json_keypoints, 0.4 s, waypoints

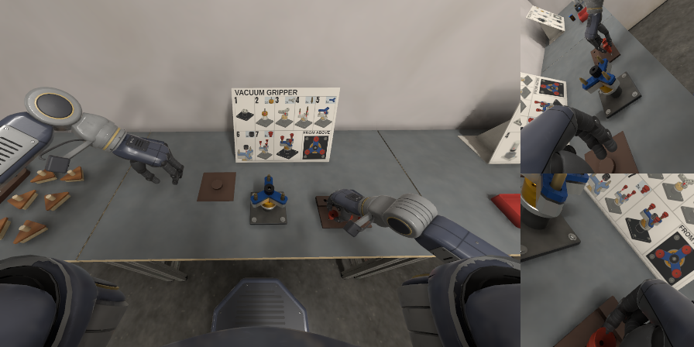R 356 -243 53, 0 0 -100, 92 39 0, 9, tips 15 30 124, 15 62 125, 6 45 63, -10 42 56, -22 42 51. L 390 263 201, 0 0 -100, -9 100 0, 35, tips 16 -22 125, 24 -72 126, 7 -72 125, -10 -40 66, -21 -39 60. Base. Head 0 52. Camera 107 0 590, 61 0 -79, 0 -100 0
{"right": {"points": [355.7, -243.0, 173.0, 342.3, -248.8, 53.0, 368.9, -237.4, 53.0], "thumb": [15.4, 29.7, 124.1], "index": [15.2, 62.5, 125.3], "middle": [6.4, 44.8, 62.9], "ring": [-9.9, 41.5, 56.2], "little": [-21.9, 41.8, 51.1]}, "left": {"points": [390.1, 262.3, 321.4, 387.5, 290.0, 201.5, 392.4, 235.2, 201.3], "thumb": [15.5, -21.7, 124.7], "index": [23.6, -71.9, 125.6], "middle": [6.6, -71.6, 125.1], "ring": [-10.0, -40.3, 66.0], "little": [-21.5, -39.0, 59.5]}, "base": [0.0, 0.0, 0.000], "head": [0.000, 0.908]}

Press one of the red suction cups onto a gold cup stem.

{"right": {"points": [359.1, -230.0, 217.0, 349.8, -233.9, 97.0, 368.2, -226.1, 97.0], "thumb": [17.2, 48.1, 118.4], "index": [18.3, 43.6, 118.3], "middle": [6.3, 45.3, 62.2], "ring": [-10.5, 42.0, 55.8], "little": [-21.5, 41.4, 51.2]}, "left": {"points": [390.0, 262.3, 321.4, 387.5, 290.1, 201.5, 392.4, 235.1, 201.3], "thumb": [15.4, -21.6, 124.7], "index": [23.8, -71.4, 125.6], "middle": [6.2, -71.7, 125.1], "ring": [-10.0, -40.3, 65.5], "little": [-21.2, -39.0, 59.7]}, "base": [0.1, 0.0, 0.000]}
